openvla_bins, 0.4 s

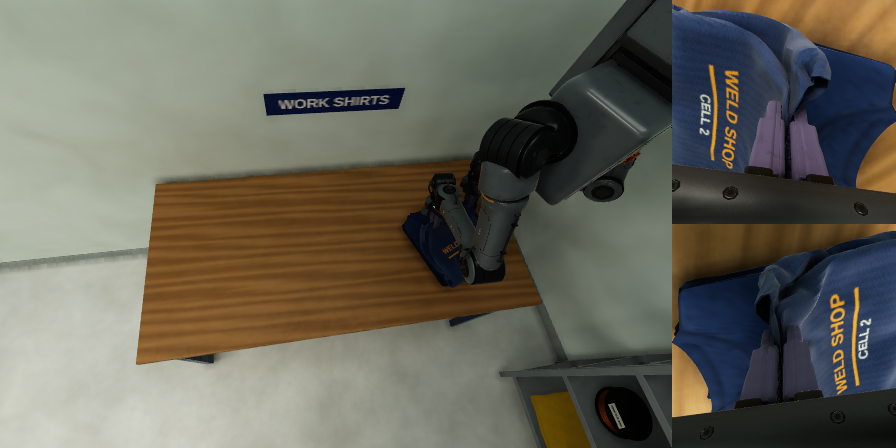R 552 -88 1313, 9 66 74, 52 61 -60, 7. L 393 -4 1258, 9 67 74, -52 -60 60, 8. Base. Camera 1271, 8 -44 -89

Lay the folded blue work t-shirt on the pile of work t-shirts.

119 125 147 113 135 123 21 120 125 147 114 135 123 23 128 128 128
